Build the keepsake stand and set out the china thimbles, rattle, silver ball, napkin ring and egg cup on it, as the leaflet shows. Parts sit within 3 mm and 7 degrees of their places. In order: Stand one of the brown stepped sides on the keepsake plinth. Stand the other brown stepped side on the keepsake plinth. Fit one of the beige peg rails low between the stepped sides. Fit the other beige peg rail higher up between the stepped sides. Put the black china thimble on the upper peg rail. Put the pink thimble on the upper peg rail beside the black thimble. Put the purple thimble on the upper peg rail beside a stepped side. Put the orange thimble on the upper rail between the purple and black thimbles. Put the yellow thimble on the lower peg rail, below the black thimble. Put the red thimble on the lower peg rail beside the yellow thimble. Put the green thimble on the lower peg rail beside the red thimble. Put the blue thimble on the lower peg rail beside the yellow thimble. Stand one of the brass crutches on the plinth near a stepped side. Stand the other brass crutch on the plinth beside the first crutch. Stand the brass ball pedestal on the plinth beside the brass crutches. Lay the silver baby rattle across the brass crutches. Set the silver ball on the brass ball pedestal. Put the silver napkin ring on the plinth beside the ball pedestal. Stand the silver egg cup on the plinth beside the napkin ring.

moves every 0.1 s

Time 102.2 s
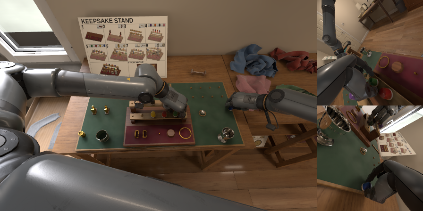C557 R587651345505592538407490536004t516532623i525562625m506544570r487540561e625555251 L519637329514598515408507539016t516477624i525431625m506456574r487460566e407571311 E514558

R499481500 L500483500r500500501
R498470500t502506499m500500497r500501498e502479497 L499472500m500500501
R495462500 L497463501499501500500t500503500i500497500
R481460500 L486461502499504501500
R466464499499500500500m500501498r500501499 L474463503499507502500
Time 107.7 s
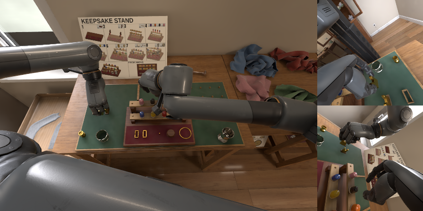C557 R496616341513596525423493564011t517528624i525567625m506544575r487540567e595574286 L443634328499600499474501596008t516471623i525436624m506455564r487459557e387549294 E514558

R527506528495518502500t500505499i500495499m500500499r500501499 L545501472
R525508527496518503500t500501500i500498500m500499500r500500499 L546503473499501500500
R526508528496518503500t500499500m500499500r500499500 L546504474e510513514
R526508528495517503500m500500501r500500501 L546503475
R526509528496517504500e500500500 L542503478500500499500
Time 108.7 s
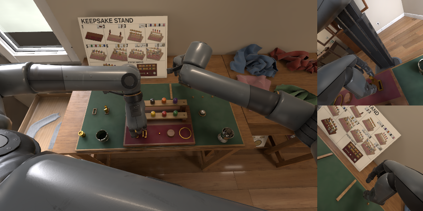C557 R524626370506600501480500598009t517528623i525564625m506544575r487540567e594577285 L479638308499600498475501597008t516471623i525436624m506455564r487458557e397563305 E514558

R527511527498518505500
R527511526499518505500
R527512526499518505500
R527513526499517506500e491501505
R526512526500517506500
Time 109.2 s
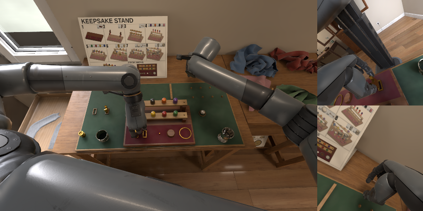C557 R539633385495600497513504599009t517528623i525564625m506544575r487540567e590580286 L478638308499600498474502597008t516471623i525436624m506455564r487458557e397564305 E514558

R527512526500518505500
R527513526500518505500
R528513526501517506500
R527513526502517506500 Lt503490497r500499500
R525513524502516505500
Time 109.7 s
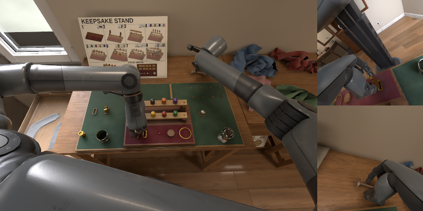C557 R553641399483599500544507590009t517528623i525564625m506544575r487540567e581581290 L478638308499600498475502597008t516470623i525436624m506455564r486457557e397564305 E514558

R519511519501513504500
R513510513501509502500
R507506507
R502502502501501500500
hold
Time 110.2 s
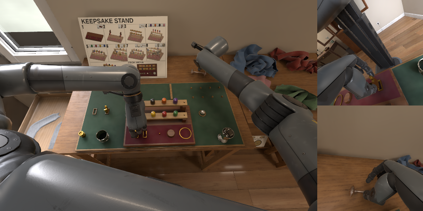C557 R558644404480598503553508584009t517528623i525564625m506544575r487540567e573580294 L478638308499600498475502597008t517470623i525436624m506455564r486457557e397563305 E514558

hold
L500503500
L500506500499499500500
L500506500
L501504501
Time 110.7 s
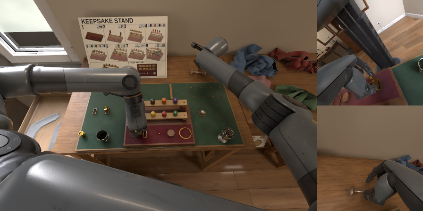C557 R557644404480598504553508584009t517528623i525564625m506544575r487540567e573580294 L479640308499600497474503596008t517470623i525436624m506455564r486457557e398565305 E514558

hold
hold
hold
L499501499499499499500
L498502499498498498500
L499503500
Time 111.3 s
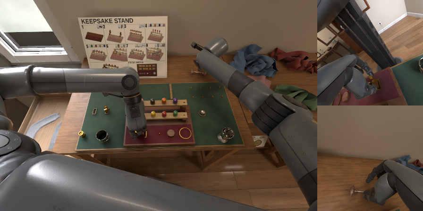C557 R557644404480598504553508584009t517528623i525564625m506544575r487540567e573580294 L478641308501600496472505596008t517470623i525436624m506455564r486457557e397565304 E514558

L500504500
L500505499
L500505499
L500504500
L500503500
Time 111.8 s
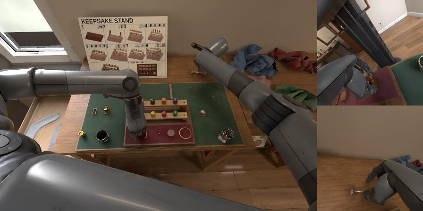C557 R557644404480598504553508584009t517528623i525564625m506544575r487540567e573580294 L478643308501600495472505596008t517470623i525436624m506455564r486457557e397566304 E514558

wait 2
L500502499t502493498i499507498
Lt501498500i500502500
Lt500501500i500499500
Lt500501500i500498500
Lt500501500i500498500
L500499500t500502500i500497500
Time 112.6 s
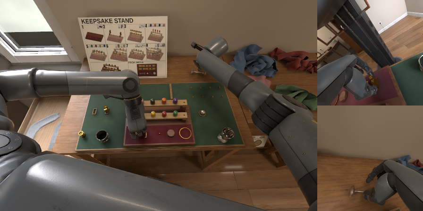C557 R557644404480598504553508584009t517528623i525564625m506544575r487540567e573580294 L478644308501600495472505596012t516473623i525434624m506455564r486457557e398567304 E514558

Lt500505500i500495500m500500502r500501501
L501497500t500506500m500501505r500501505
L500491500t500504500m500502507r500503507
L497485502i500498500m500501507r500502507
L490482509m500500506r500501505
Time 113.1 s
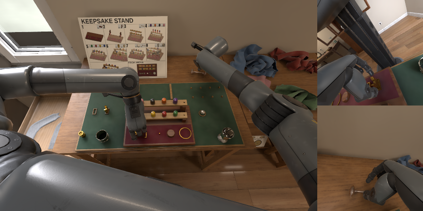C557 R557644404480598504553508584009t517528623i525564625m506544575r487540567e573580294 L478640308501600496472504596019t516479623i526429624m506457571r487460564e397565304 E514558

L481483516500501500500
L470487524501501501500
L463492529501501501500r500500501
L460495532
L460497532501502501500
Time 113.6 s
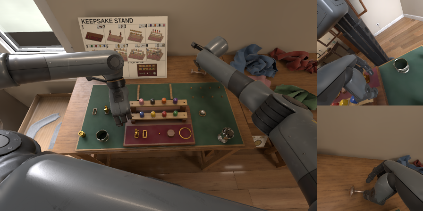C557 R557644404480598504553508584009t517528623i525564625m506544575r487540567e573580294 L462634322501600497473503596020t516479623i526428624m506456574r487460567e391556300 E514558

L461499531
L462500531501502501500e499492500
Re502499499 L466502528
L472504524
R500499500 L482510514
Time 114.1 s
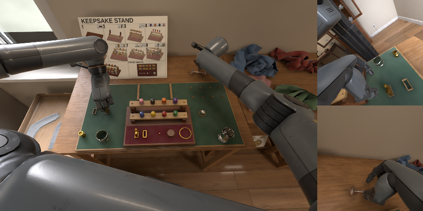C557 R558644404480598504553508584009t517528623i525564625m506544575r487540567e573579294 L442634337500600498476502597020t516479623i526428624m506456574r487460567e391553299 E514558

L492513505
L498509501
hold
hold
hold
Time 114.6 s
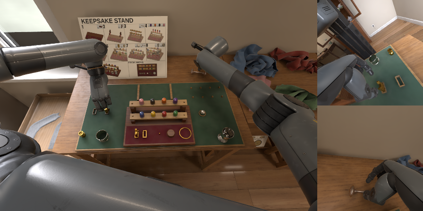C557 R558644404480598504553508584009t517528623i525564625m506544575r487540567e573579294 L440638339500600498476502597020t516479623i526428624m506456574r487460567e391555300 E514558

L500507501
L500515501501499501500
L500519500
L500518500t501497500i500501500
L500515499t501495500i500503500
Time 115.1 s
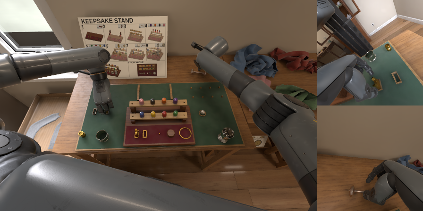C557 R558644404480598504553508584009t517528623i525564625m506544575r487540567e573579294 L440646339499600499475501597018t517478623i526429624m506456574r487460567e393559301 E514558

L500510499
L500505500t500496500i500503500
Lt500497500i500503500
Lt500497500i500503500
Lt500501500i500503500
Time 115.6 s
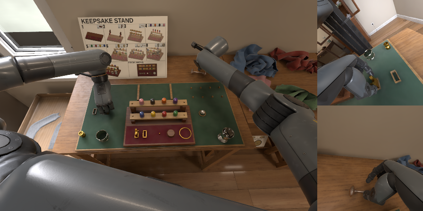C557 R558644404480598504553508584009t517528623i525564625m506544575r487540567e573579294 L440648339499600499475501597011t517473624i525434624m506456574r487460567e393560301 E514558

Li500503500
Li500503500
L500498499i500503500
L500491500i500504500
L501483500t500496499i500502499
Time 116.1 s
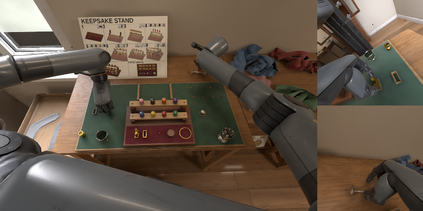C557 R558644404480598504553508584009t517528623i525564625m506544575r487540567e573579294 L440646339499600499475501597012t517475624i525437625m506456574r487460567e393560301 E514558

L505474496t501492498i500504498m500500498r500500498
L512469491t501488497i500507497m500500497r500500497
L525471484t501490498i499508498m500500497r500500497
L537477477m500500497r500500497
L543484473m500500497r500500497
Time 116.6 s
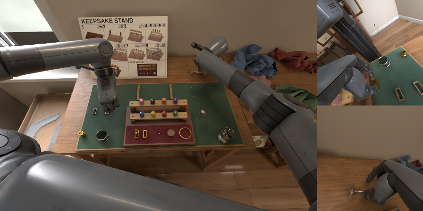C557 R558644404480598504553508584009t517528623i525564625m506544575r487540567e573579294 L453632331499600500475500597008t516472623i525437625m506456570r487460563e391554300 E514558

L544488471i499509497m500500497r500500497
L544492470m500500497r500500497e509506510
L545495470e512507513
L545498470m500500497r500499497
L544501470
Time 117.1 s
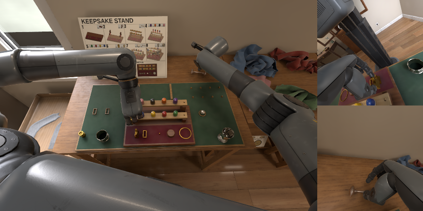C557 R558644404480598504553508584009t517528623i525564625m506544575r487540567e573579294 L477629315498600499475500597009t516472623i525437624m506456566r487459558e396558305 E514558

L537510475
L528517482t502492498m500499498r500499499
L515520490
L505518497
L500511499
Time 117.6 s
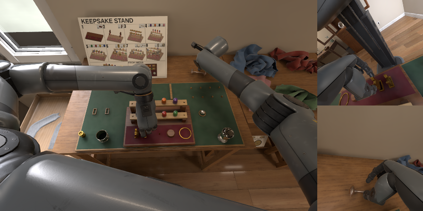C557 R558644404480598504553508584009t517528623i525564625m506544575r487540567e573579294 L487638308498600499475501597009t516472623i525437624m506455564r487458557e403568309 E514558

hold
L500500500
hold
L500500500
L500502500499499499500
L500504499499499498500
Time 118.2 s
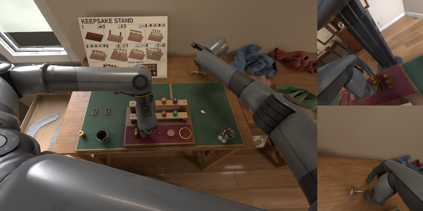C557 R558644404480598504553508584009t517528623i525564625m506544575r487540567e573579294 L487638308499600498475501597009t516472623i525437624m506455563r487458557e403568309 E514558

L500504499499499498500
L501503500
Lt503492498r500499500
hold
hold
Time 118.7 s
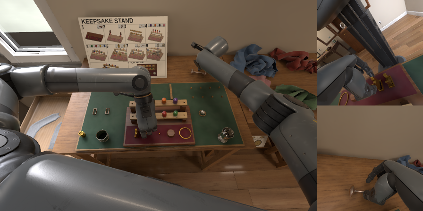C557 R558644404480598504553508584009t517528623i525564625m506544575r487540567e573579294 L488640308501600497474503596009t517472623i525437624m506455563r486457557e403569309 E514558

L499503500500499499500
L499505500
L499506500
L500506500
L500506500
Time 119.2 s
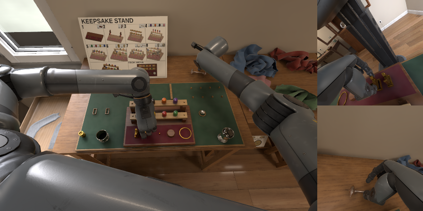C557 R558644404480598504553508584009t517528623i525564625m506544575r487540567e573579294 L488641308502600497473503596008t517472623i525439624m506455563r486457557e403570308 E514558

L500505499
L500505499
L500505499
hold
hold
L500500500
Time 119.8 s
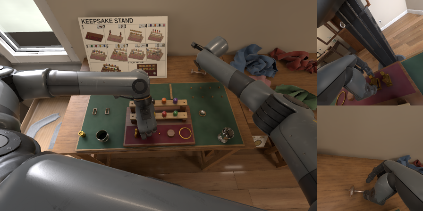C557 R558644404480598504553508584009t517528623i525564625m506544575r487540567e573579294 L488643308502600498473503596009t517472623i525439624m506455563r486457557e403570308 E514558

L500497500
L500496500
L500496500
L500497500
hold
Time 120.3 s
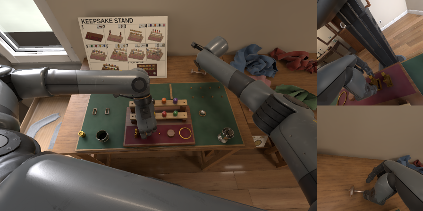C557 R558644404480598504553508584009t517528623i525564625m506544575r487540567e573579294 L488642308502600497473503596010t517473623i525438624m506455563r486457557e403570308 E514558

hold
hold
L501500500500500504500
L501501500501500508500
L501502500501500508500
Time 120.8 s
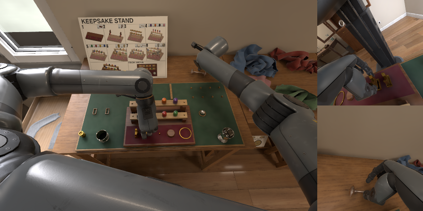C557 R558644404480598504553508584009t517528623i525564625m506544575r487540567e573579294 L488642308495600498473500596010t517473623i525438624m506455563r486457557e405570309 E514558

L501503500500500505500
L500504500500500502500
L500504500
L500504500
L500505500
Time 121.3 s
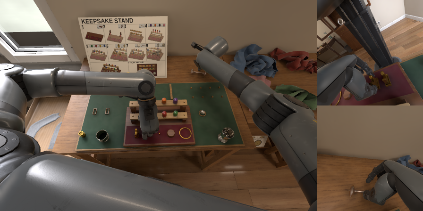C557 R558644404480598504553508584009t517528623i525564625m506544575r487540567e573579294 L488644308492600498473500596010t517473623i525438624m506455563r486457557e407572311 E514558

L500504500
L500503500
hold
hold
L500501500t501493499i500506499
L500502500t500498500i500502500
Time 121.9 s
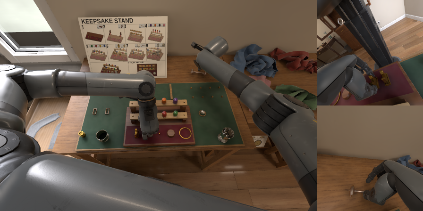C557 R558644404480598504553508584009t517528623i525564625m506544575r487540567e573579294 L488645308492600498473500596010t517473623i525438624m506455563r486457557e407572310 E514558

Lt500501500i500499500
L500501500t500501500
L500500500t500502500i500498500
Lt500502500i500498500
L500499499t500504500i500496500
L500497500i500495500m500501503r500501503
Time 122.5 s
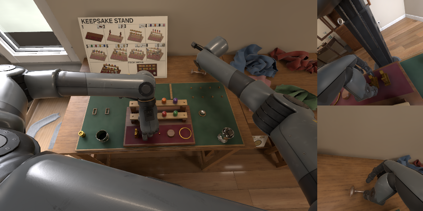C557 R558644404480598504553508584009t517528623i525564625m506544575r487540567e573579294 L488645308492600498473500596015t517476623i525434624m506455563r486457557e407572310 E514558

L500492500i500495500m500500506r500501505
L499485501m500500506r500501505e496489502
L492478501500498500500m500500506r500501505
L484474501500496500500t500499500i500501500m500501506r500502505
L468480501500493499500t500496500i500502500
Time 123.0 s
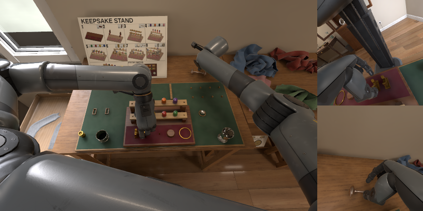C557 R557644404480598504553508584009t517528623i525564625m506544575r487540567e573579294 L484636309492600498470499595019t517478623i526430624m506456573r487459564e402565309 E514558

L455490501500490499500t500499500i500500501
L451497501500489498500t500498500i500501500
L451500501500489498500t500501500i500500501
L451502501500488499500i500501500
L451503501500488499500i500499500
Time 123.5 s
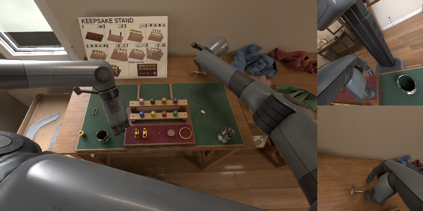C557 R558644404480598504553508584009t517528623i525564625m506544575r487540567e573579294 L459634309496600498451500587016t517477623i526431625m506457575r487460566e385548291 E514558

L451504501500489499500i500500499
L450504501500489499500
L451503500500489499500
L452503499500489499500
L458504499501490499500i500500501
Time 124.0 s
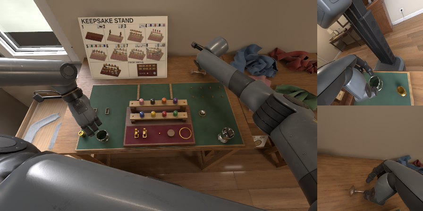C557 R558644404480598504553508584009t517528623i525564625m506544575r487540567e573579294 L432636310499600498433501575017t517477623i526431624m506457575r487460566e382530277 E514558

L464505500501491499500
L475506500500494499500
L484506499500496500500
L493504499
L498501500
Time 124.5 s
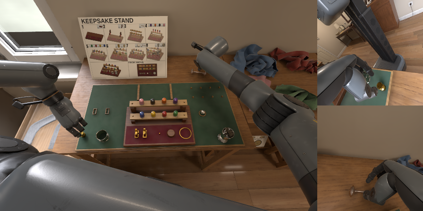C557 R558644404480598504553508584009t517528623i525564625m506544575r487540567e573579294 L420639309501600499426501567017t517477623i526431625m506457575r487460566e382526274 E514558

L500500500
hold
L500501500
L499507501
L499514501
L500518501
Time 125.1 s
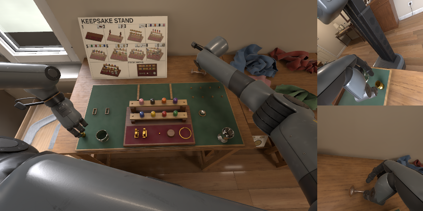C557 R558644404480598504553508584009t517528623i525564625m506544575r487540567e573579294 L420642310500600499426501567017t517477623i526431625m506457575r487460566e381529275 E514558

L500519500t500498501i500504500
L500516500t500496501i499507500
L500511500t500496500
Lt500494500i499507500
L500501500t500494500i499507500
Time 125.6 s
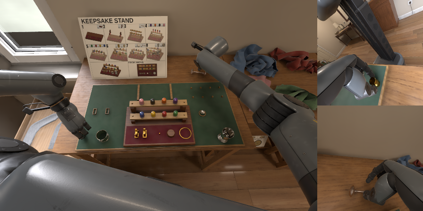C557 R558644404480598504553508584009t517528623i525564625m506544575r487540567e573579294 L420649310500600498426501567009t517473624i525437626m506457575r487460566e381535277 E514558

Lt500498500i500502499
Lt501497499i500506498
Lt501492497i499510496m500500497r500499498
Lt501489497i499512496r500500497
Lt501491498i499509497m500500497r500500497
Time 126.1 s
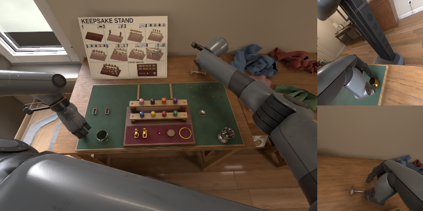C557 R558644404480598504553508584009t517528623i525564625m506544575r487540567e573579294 L420649310500600499426501567006t516471623i525440625m506456572r487460564e381535277 E514558

Lt502491498m500500497r500500497
Lt503491498m500500497r500500497
L500499500m500500497r500500497
L500498500
L500496500i499509497m500500497r500499497
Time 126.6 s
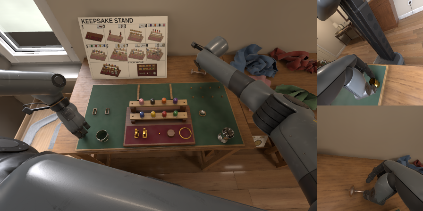C557 R558644404480598504553508584009t517528623i525564625m506544575r487540567e573579294 L420649310500600499426501567006t515471623i525440625m506456568r487460560e381534277 E514558

L501494499t503490498m500500497
L501488499i499510497m500500497r500499498
L503482500m500499498r500499499
L513477503i499510496m500499498r500499499
L526475507
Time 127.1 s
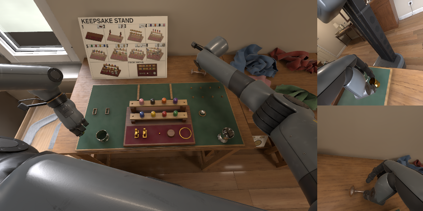C557 R558644404480598504553508584009t517528623i525564625m506544575r487540567e573579294 L422641311500600499426501567006t515471624i525441625m506456564r487458557e382529275 E514558

L539479509
L547485510
L551490509
L552492508
L553493505t504490497r500499500e504522521
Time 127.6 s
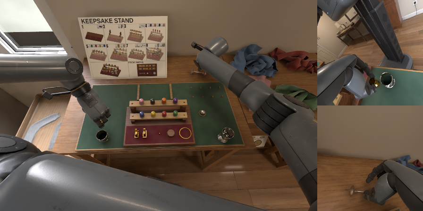C557 R558644404480598504553508584009t517528623i525564625m506544575r487540567e573579294 L447633316500600498426501567006t515471624i525441625m506455563r487458557e382536281 E514558

L553493502e508522525
L553493500
L554494498
L554495496
L553497494
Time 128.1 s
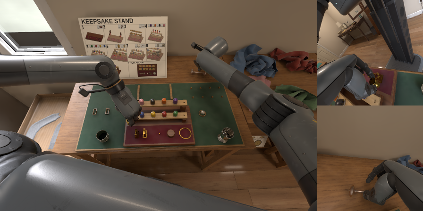C557 R558644404480598504553508584009t517528623i525564625m506544575r487540567e573579294 L476630316500600498426501567006t517471623i525441625m506455563r486457557e388551295 E514558

L553500491
L552502489e527527527
L544508489e526522523
L535515490
L520519494
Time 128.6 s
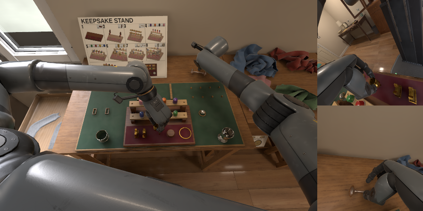C557 R557644404480598504553508584009t517528623i525564625m506544575r487540567e573579294 L502633310500600498426501567006t517471623i525441625m506455563r486457557e402565309 E514558

L507518498500500499500
L500511499
hold
hold
hold
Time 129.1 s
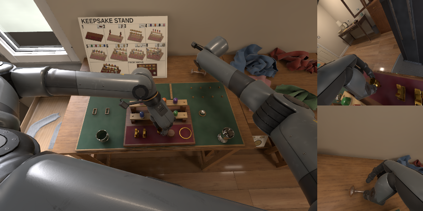C557 R558644404480598504553508584009t517528623i525564625m506544575r487540567e573579294 L504638310500600498426501567006t517471623i525441625m506455563r486457557e404568309 E514558

L500502501500500501500
L500505501499500501500
L500506500499500501500
L500506499
L500505499
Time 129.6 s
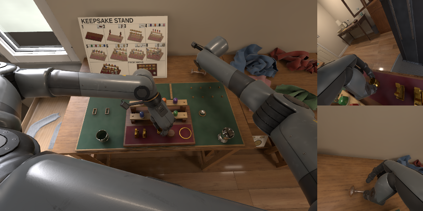C557 R558644404480598504553508584009t517528623i525564625m506544575r487540567e573579294 L503641310499600497426501567006t517471623i525441625m506455563r486457557e405570309 E514558

L500505500
L500505500
L499506500
L499505500
L500503500
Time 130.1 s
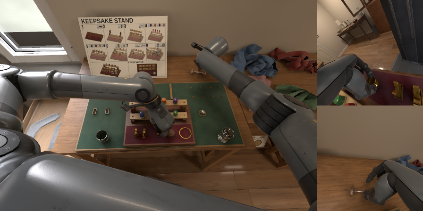C557 R558644404480598504553508584009t517528623i525564625m506544575r487540567e573579294 L503644310499600497426501567006t517471623i525441625m506455563r486457557e405571309 E514558

L500502500
hold
hold
R499507500 L500500500
R499514499500499500500
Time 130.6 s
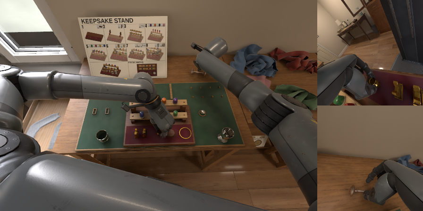C557 R557646404480598503553508584009t517528623i525564625m506544575r487540567e572580294 L503644310499600497426501567006t517471623i525441625m506455563r486457557e405571309 E514558

R499518499500498500500
R501518499t500503500i500497500
R500515499t500505500i499495500
R500510499t500505500
R500505500t500504500i499495500
